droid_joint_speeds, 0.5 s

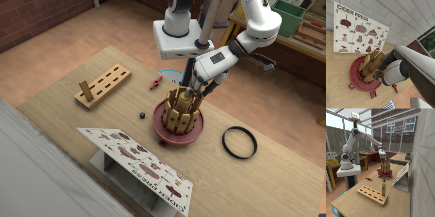R joints -100 20 99 -66 84 89, 104 566 246, 3 2 -100, 100 8 3, 0, tips 21 53 176, 23 80 178, 9 64 89, -14 61 80, -31 60 72. Torso joints 512. Base. Camera 383 941 783, -18 -51 -84, -98 20 8

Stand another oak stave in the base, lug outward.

[-0.01, 0.03, 0.02, -0.01, -0.04, 0.07, 1.00, 0.000, 0.000, 0.000, 0.000, 0.000, 0.000, 0.000, 0.000, 0.000, 0.000, 0.000, 0.000, 0.000, 0.000, 0.000, 0.000, 0.000, 0.000, 0.000]
